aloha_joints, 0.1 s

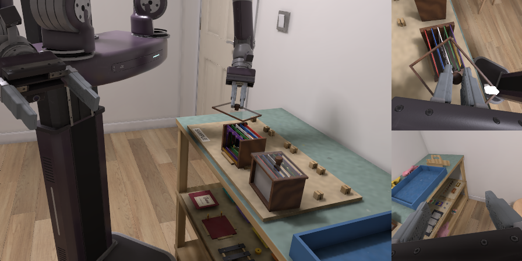R joints 82 -8 61 120 -70 -65 -172, 288 -433 355, 90 -24 -38, -26 -97 -1, 94. L joints 31 32 45 94 65 41 16, 374 222 176, 16 -59 -79, -95 -30 3, 19. Torso joints 855. Base. Camera 668 -784 543, -37 83 -41, 91 42 4
[0.535, 0.558, 0.781, 1.648, 1.127, 0.712, 0.276, 0.20, 1.428, -0.146, 1.072, 2.086, -1.224, -1.138, -2.995, 1.00, 0.855, 0.000, 0.000, 0.000]

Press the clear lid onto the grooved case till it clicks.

[0.458, 0.632, 0.705, 1.587, 0.997, 0.764, 0.347, 0.00, 1.428, -0.146, 1.072, 2.086, -1.223, -1.138, -2.995, 1.00, 0.855, 0.000, 0.000, -0.001]
